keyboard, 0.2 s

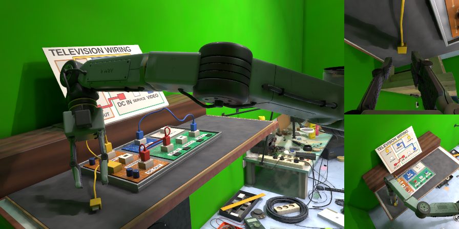R -189 235 501, 16 82 -55, 96 0 28, 38. Base. Camera 308, -2 22 97, 100 8 0

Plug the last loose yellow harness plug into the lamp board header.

> f10 k1
